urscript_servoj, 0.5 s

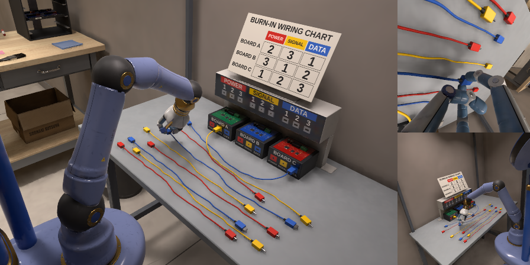R joints -13 20 -2 102 39 55 -91, 506 215 920, 4 52 -85, 17 84 52, 23, tips 0 28 102, 14 4 144, -14 4 144. Torso joints 414. Base. Camera -133 -618 1569, 59 61 -53, 73 -68 3
servoj([-0.2197, 0.3554, -0.0364, 1.7832, 0.6784, 0.9647, -1.5880])
rq_move(215)
set_thumb([0.000, 0.028, 0.102])
set_index([0.014, 0.004, 0.144])
set_middle([-0.014, 0.004, 0.144])
set_torso([0.414])
set_base([0.000, 0.000, 0.0000])

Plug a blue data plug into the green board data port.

servoj([-0.2398, 0.2329, -0.1084, 1.8754, 0.6620, 0.8123, -1.2925])
rq_move(241)
set_index([-0.001, 0.002, 0.136])
set_middle([0.003, 0.002, 0.136])
